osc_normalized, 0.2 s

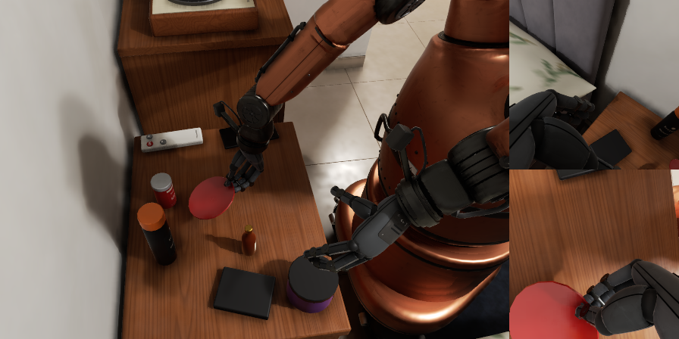R 549 -16 78, 66 35 -67, -59 -32 -74, 0, tips 14 34 104, 17 45 104, 5 43 103, -10 40 101. L 432 238 302, 53 -60 -60, -51 -79 34, 81, tips 13 10 103, 18 -89 104, 3 -89 105, -11 -90 102. Camera 572 507 785, -9 -61 -78, -99 14 0

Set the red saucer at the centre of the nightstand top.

[-0.070, 0.052, -0.058, 0.021, -0.031, 0.025, 1.00, 0.000, 0.000, 0.000, 0.000, 0.000, 0.000, 0.000, 0.000, 0.000, 0.000, 0.000, 0.000, 0.000, 0.000, 0.000, 0.000, 0.000, 0.000, -1.00, 0.000, 0.000, 0.000, 0.000, 0.000, 0.000, 0.000, 0.000, 0.000, 0.000, 0.000, 0.000]
